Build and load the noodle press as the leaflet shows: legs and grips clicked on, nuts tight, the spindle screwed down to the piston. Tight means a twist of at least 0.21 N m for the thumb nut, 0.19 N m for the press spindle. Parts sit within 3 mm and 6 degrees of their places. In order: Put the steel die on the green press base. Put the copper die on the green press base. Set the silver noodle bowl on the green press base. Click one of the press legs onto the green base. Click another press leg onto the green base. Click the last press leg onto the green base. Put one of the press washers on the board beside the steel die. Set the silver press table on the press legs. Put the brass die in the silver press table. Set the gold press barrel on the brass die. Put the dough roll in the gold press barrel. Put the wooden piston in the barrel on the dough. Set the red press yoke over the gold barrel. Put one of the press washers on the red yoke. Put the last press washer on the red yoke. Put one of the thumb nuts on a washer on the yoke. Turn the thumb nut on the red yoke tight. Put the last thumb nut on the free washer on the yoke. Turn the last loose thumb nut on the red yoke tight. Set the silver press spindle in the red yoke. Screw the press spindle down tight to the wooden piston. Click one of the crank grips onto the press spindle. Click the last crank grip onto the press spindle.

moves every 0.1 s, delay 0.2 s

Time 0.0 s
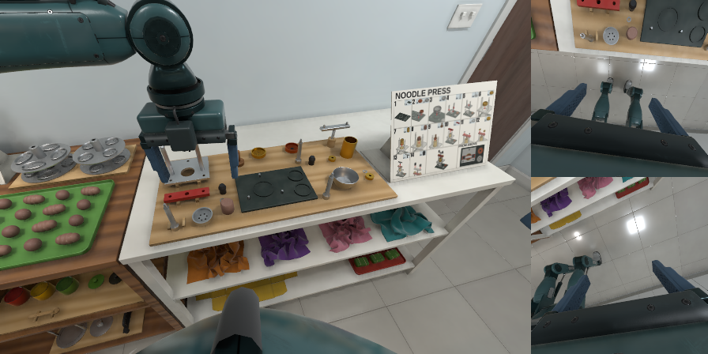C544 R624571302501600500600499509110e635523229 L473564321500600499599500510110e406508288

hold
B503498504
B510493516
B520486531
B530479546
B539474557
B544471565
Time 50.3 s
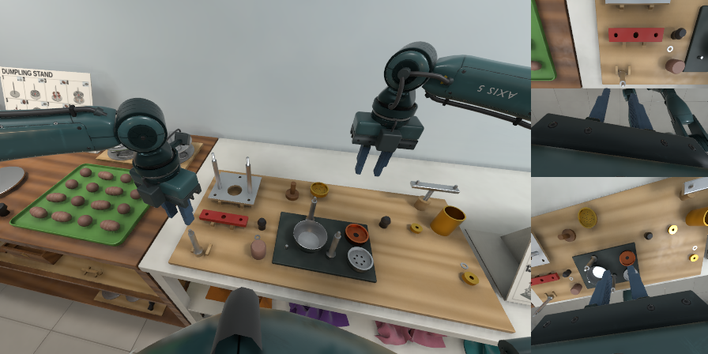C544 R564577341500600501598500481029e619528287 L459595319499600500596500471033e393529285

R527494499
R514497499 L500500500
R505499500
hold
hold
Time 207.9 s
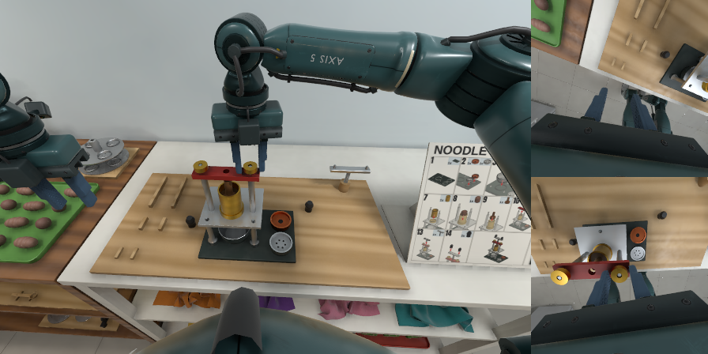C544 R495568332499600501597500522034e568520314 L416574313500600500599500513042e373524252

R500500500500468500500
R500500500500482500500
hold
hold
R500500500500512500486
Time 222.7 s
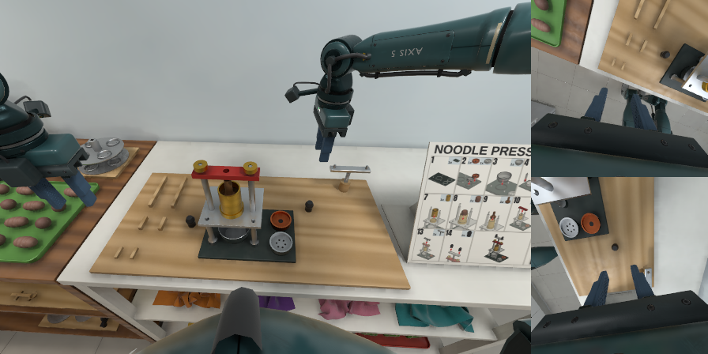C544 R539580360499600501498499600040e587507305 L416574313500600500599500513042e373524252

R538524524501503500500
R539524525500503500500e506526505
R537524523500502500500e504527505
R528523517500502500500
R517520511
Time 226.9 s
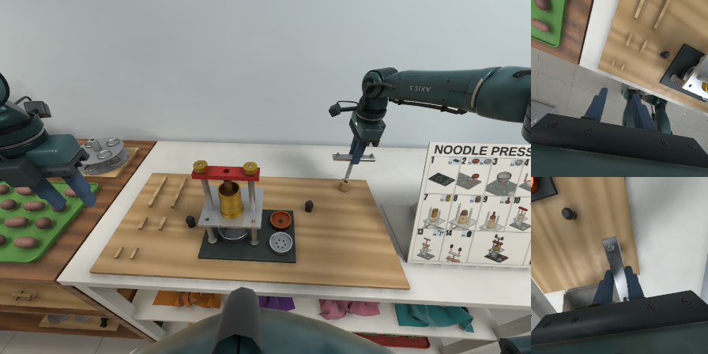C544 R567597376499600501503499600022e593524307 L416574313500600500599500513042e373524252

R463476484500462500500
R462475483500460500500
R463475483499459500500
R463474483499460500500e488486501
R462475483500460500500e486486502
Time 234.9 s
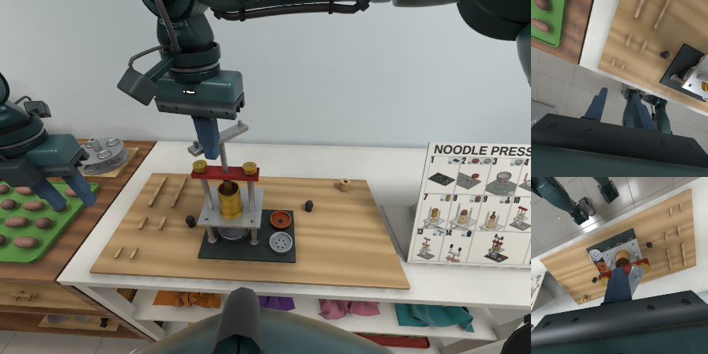C544 R476553325500600501401500514000e548496304 L416574313500600500599500513042e373524252

R496500539500481501500
R510500539501480501500
R524501532501480500500
R535501521501481500500
R540500505501481500500e540494504
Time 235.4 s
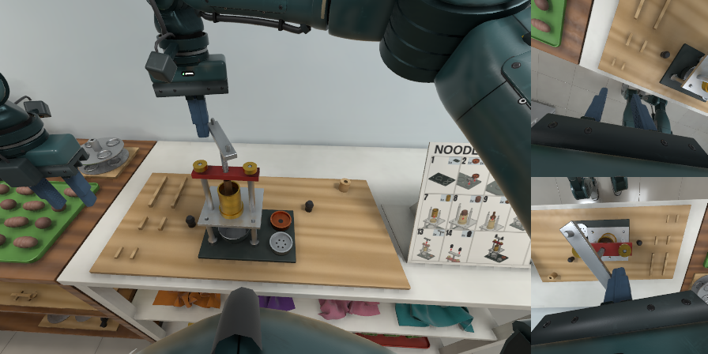C544 R476553343499600500403499478000e542504307 L416574313500600500599500513042e373524252

R539500490500480500500e545492501
R531500476500480500500e542492498
R520501466500481500500
R505501461500481499500
R491500461499481499500
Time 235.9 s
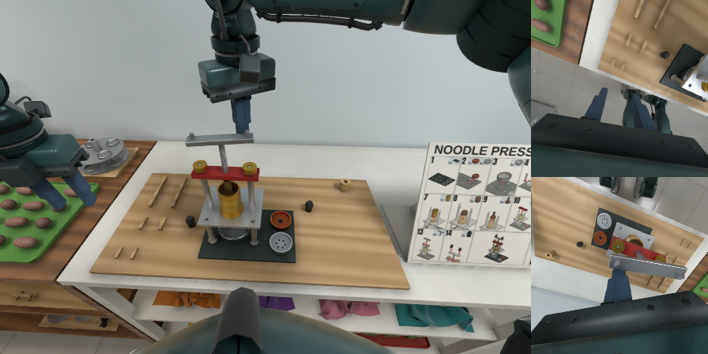C544 R494553336499600501417500444000e563501307 L416574313500600500599500513042e373524252

R476500468499481500500
R465501479499480500500
R460501495499480500500
R461501509500481500500
R469500523500481500500
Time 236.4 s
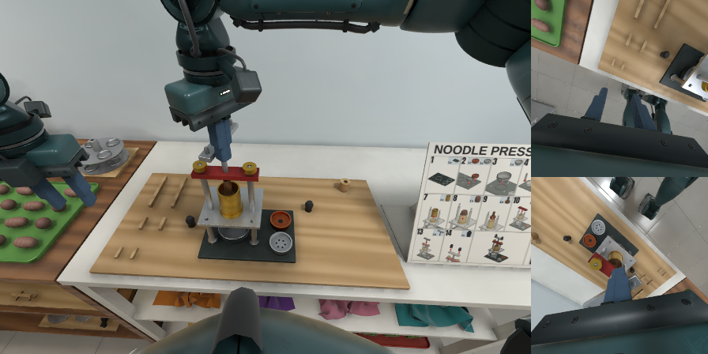C544 R481554323499600501442500418000e554501308 L416574313500600500599500513042e373524252

R479500533500480500500
R494501539500480501500
R509501539500481501500
R524501533501481501500
R534501522501480500500
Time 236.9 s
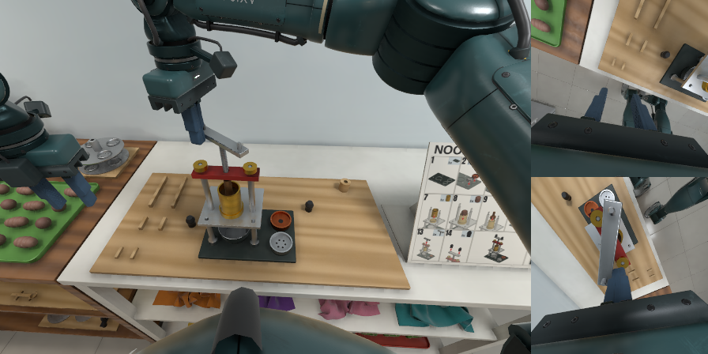C544 R473554340499600500475500403000e541508309 L416574313500600500599500513042e373524252

R539501506500480500500
R539500491500481500500
R532500477500481500500e543494499
R522500467500481500500
R506501461500480499500
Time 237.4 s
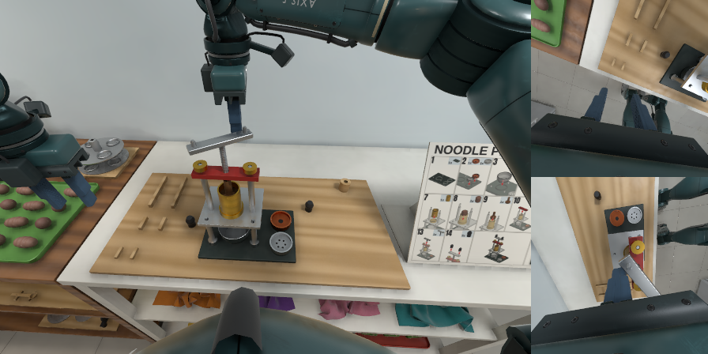C544 R492554340499600501512501401000e560508311 L416574313500600500599500513042e372524252

R492500461500480499500
R477500468499481499500
R466500478499481500500
R460501493499480500500
R461501507500481500500
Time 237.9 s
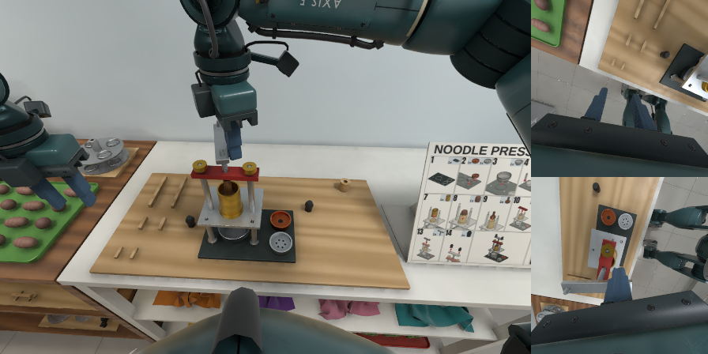C544 R485554323500600501547501412000e559507310 L416574313500600500599500513042e373524252

R468501522500481500500
R477501533500481501500
R493501539500480501500
R508501539500480500500
R523500533501481500500
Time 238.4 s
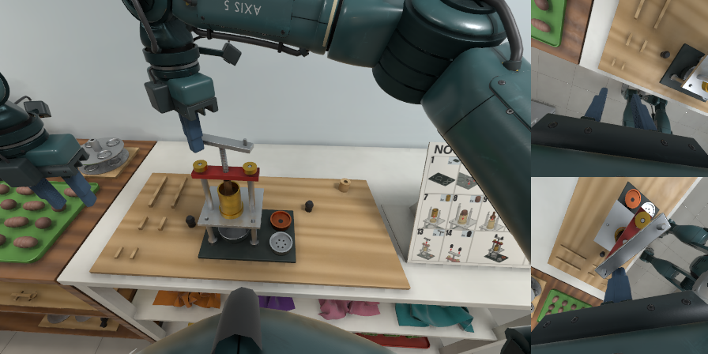C544 R472555335500600500575500434000e541511310 L416574313500600500599500513042e373524252

R533500523501481501500
R540501508500480500500
R539501493500480500500
R533501478500481500500e542497501
R523500468500481500500
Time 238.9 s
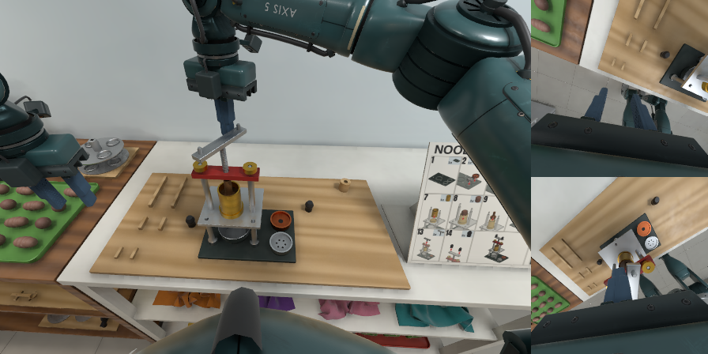C544 R488555343499600501594501465000e556513313 L416574313500600500599500513042e373524252

R508500462500480499500
R494500461500481499500
R486500469499485499500
R486500481499489500500
R496498495499494500500
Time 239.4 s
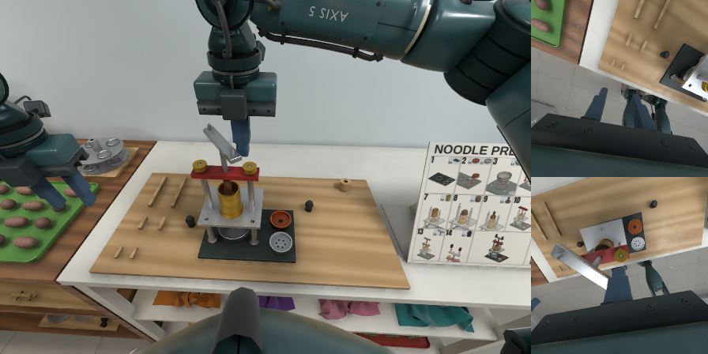C544 R491555326500600501600500499000e564512312 L416574313500600500599500513042e373524252

R506493505
R507485508
R501480507
R490484510
R482493515500500500540
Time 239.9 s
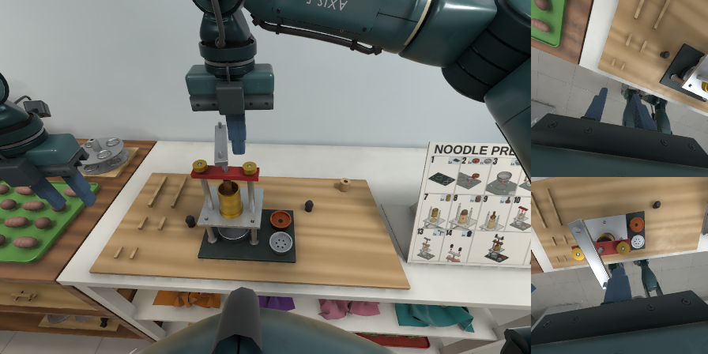C544 R491551326500600501600500504000e564511312 L416574313500600500599500513042e373524252

R480498517
R483500515
R490500509
hold
hold
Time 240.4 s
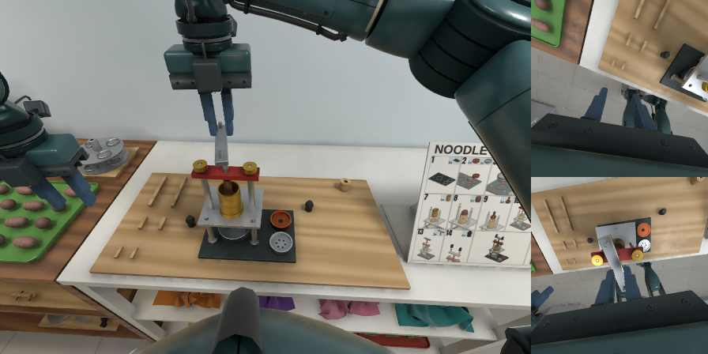C544 R483548334500600500600500504026e552509311 L416574313500600500599500513042e373524252

R500500500
hold
hold
R499507499500493500500
R498514499500488500500
R498517500500491500500
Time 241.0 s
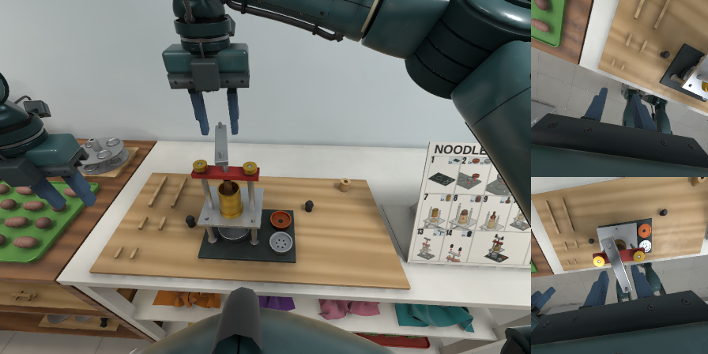C544 R483549334500600501600500508040e552510311 L416574313500600500599500513042e373524252

R500515500500497500477
R500510499
R500503500
hold
hold
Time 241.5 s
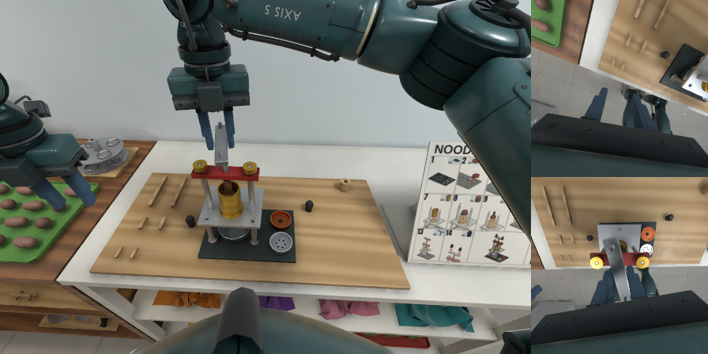C544 R482555333500600501599500516022e553513313 L416574313500600500599500513042e373524252

hold
R500500500500502500493
R499500500500510500504
R499500500500520500500
R499500500500533500500e501493498
R500500500501543500500
R500500500501547500500
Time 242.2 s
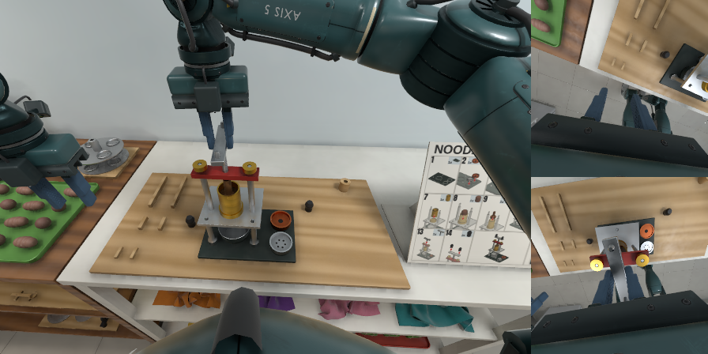C544 R482555333500600500600500495022e553512312 L416574313500600500599500513042e373524252

R500500500500548500500
R499500500500548500500
R499500500500548500500
R500500500500548500500
R500500500500546500500e500491496
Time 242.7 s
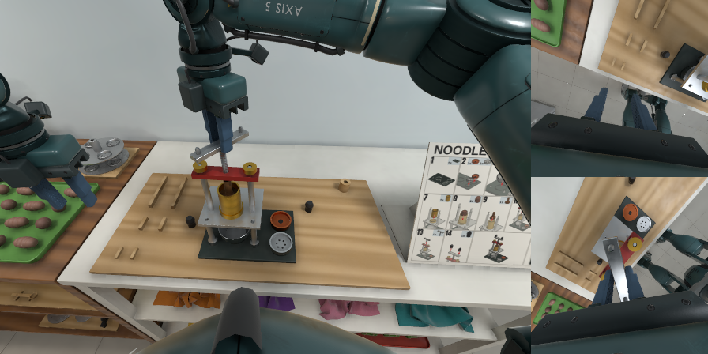C544 R482555333500600501559501420022e553509311 L416574313500600500599500513042e373524252

R500500500500538500500
R500500500500528500500
R500500500500516500500
hold
hold
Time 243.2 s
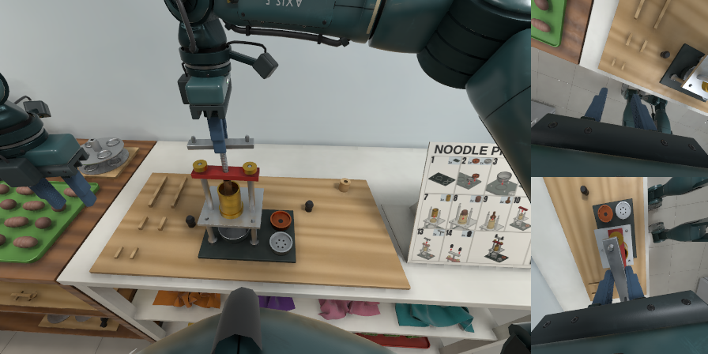C544 R482555333499600501496501400022e553506310 L416574313500600500599500513042e373524252

R500500500500504500500
R500500500500507500500
R500500500500506500500
hold
hold
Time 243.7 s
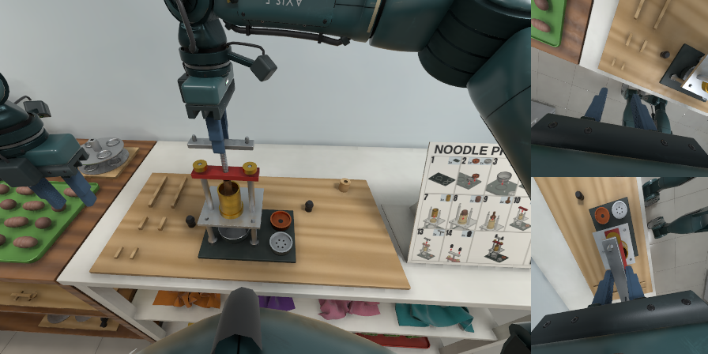C544 R482555333499600501490501401023e553506310 L416574313500600500599500513042e373524252

R500500500500501500514
R500500500500501500512
hold
hold
hold
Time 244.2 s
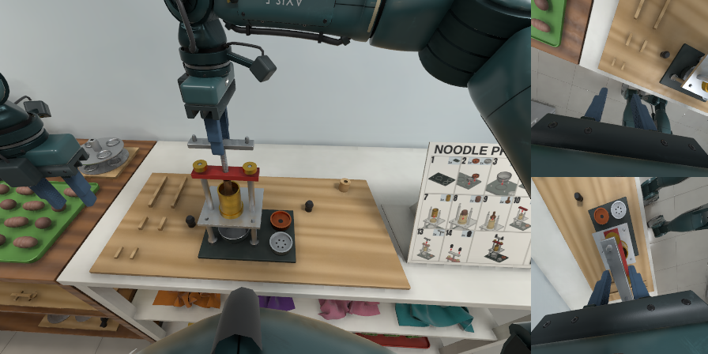C544 R482555333499600501489501401035e553506310 L416574313500600500599500513042e373524252

hold
R503481499500497500500 L510511509501510500500
R508465498500491500500 L520523517503521500500
R520467495500478500500 L527530522504528500500
R532481491500465500500 L530533524505531499500
R537494490500458500500 L531534526505532498500e514504528
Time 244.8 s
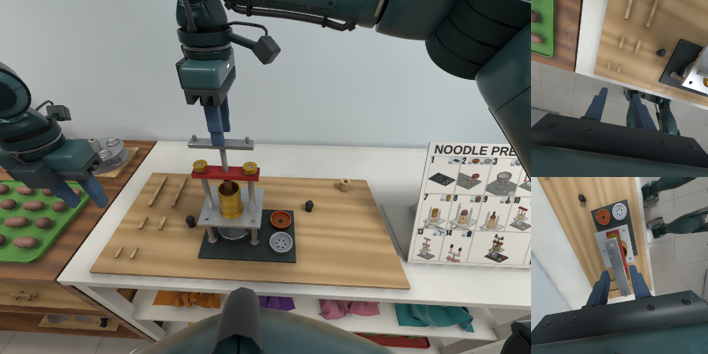C544 R485546333499600501498501400035e557502308 L421580318500600503600500493042e375525260

R538505490499457500500 L531534525504532498500e516506529
R538509489499457499500 L531534525504532498500
R538510489499457499500 L532534525504532497500
R537510489499457500500e537513495 L532533525504532496500
R537511490499457500500 L530532523504531496500
